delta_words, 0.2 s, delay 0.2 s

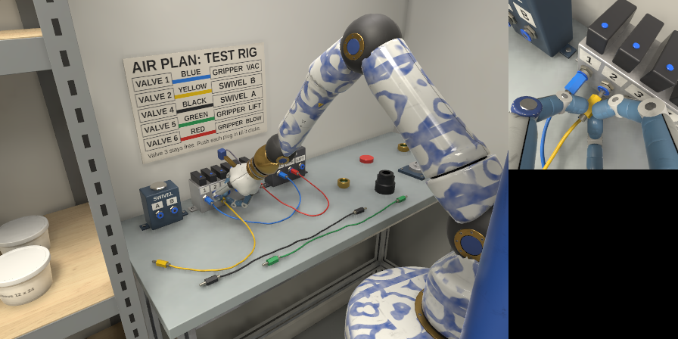R -112 483 883, -64 69 35, 65 23 72, 8, tips 0 -15 135, 6 4 132, -11 9 136. Base. Camera 532, -2 41 91, 100 5 0

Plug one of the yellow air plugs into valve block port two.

R left 2 up 2 away 7 tipaway 3 cw 2 tipleft 2 open 1t500500500i501501500m499500500 B500500500
